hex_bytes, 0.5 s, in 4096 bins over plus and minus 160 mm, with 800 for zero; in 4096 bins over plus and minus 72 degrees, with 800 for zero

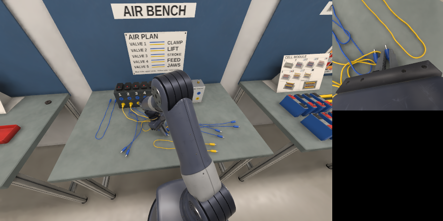R -6 636 418, 43 87 -25, -51 0 -86, 12. Base. Camera 657, 0 72 69, 100 0 0

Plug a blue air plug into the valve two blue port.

8318027A28078027F3FFF800800800
